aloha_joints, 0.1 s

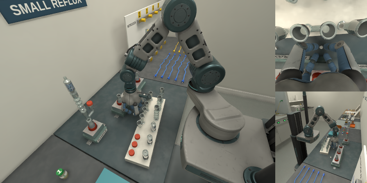R joints 55 -78 26 121 0 33 -25, 463 -5 44, 0 0 -100, 67 75 0, 30, tips 0 -25 158, 24 0 158, 0 24 157, -25 0 158. Torso joints 593. Base. Camera 193 390 604, 38 -65 -66, -89 -45 -7
[0.956, -1.359, 0.453, 2.110, 0.003, 0.581, -0.439, 0.19, 0.000, -0.025, 0.158, 0.024, 0.000, 0.158, 0.000, 0.024, 0.157, -0.025, 0.000, 0.158, 0.593, 0.000, 0.000, 0.000]

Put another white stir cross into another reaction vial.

[1.007, -1.415, 0.511, 2.069, 0.003, 0.563, -0.434, 0.14, 0.000, -0.020, 0.158, 0.019, 0.000, 0.158, 0.000, 0.020, 0.157, -0.020, 0.000, 0.158, 0.593, 0.000, 0.000, 0.000]
